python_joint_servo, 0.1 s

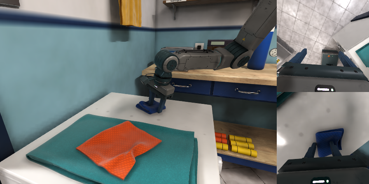R joints 2 28 91 14 -89 -15, 480 -485 874, 6 -23 -97, 26 -94 24, 47. L joints 48 0 68 0 -116 0, 725 239 1109, 0 0 -100, 0 -100 0, 110. Torso joints 940. Camera 787 48 1167, -37 -86 -34, -92 40 -2
right.servo_j([0.037, 0.480, 1.588, 0.242, -1.557, -0.263])
right.gripper.move(0.047)
left.servo_j([0.838, 0.000, 1.184, -0.001, -2.019, 0.000])
left.gripper.move(0.110)
torso.move(0.940)

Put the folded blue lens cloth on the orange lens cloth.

right.servo_j([0.037, 0.474, 1.575, 0.234, -1.543, -0.260])
right.gripper.move(0.037)
left.servo_j([0.839, 0.000, 1.183, -0.002, -2.018, 0.000])
